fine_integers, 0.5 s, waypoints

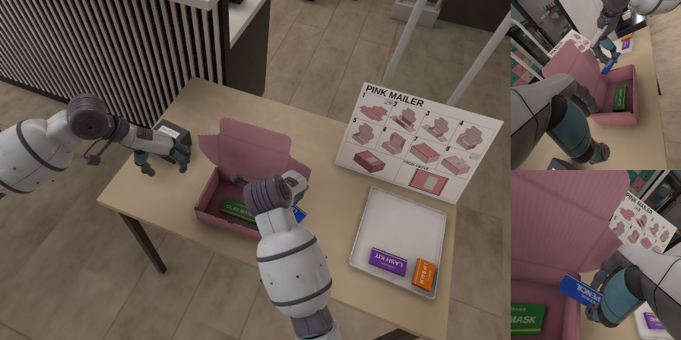R 770 -135 129, 3 -2 -100, 94 -33 4, 30, tips 21 31 153, 29 82 155, 5 82 154. L 692 202 201, 5 -7 -100, -55 83 -9, 66, tips 21 -15 153, 30 -101 154, 6 -101 155. Base. Camera 290 -219 993, 52 20 -83, 40 -92 3
76955,-13509,12924,25333,18023,257,3044,2101,3122,15312,2929,8173,15472,538,8239,15445,69153,20229,20113,-9037,29811,-1299,6613,2100,-1462,15334,3002,-10090,15435,563,-10140,15468,0,0,0

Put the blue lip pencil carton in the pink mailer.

74776,-811,9689,21573,22600,406,1575,2286,4790,14974,2909,7074,15174,561,7816,15292,69144,20229,20051,-9038,29813,-1306,6606,2104,-1448,15334,3002,-10100,15436,511,-10162,15461,-4,-2,1
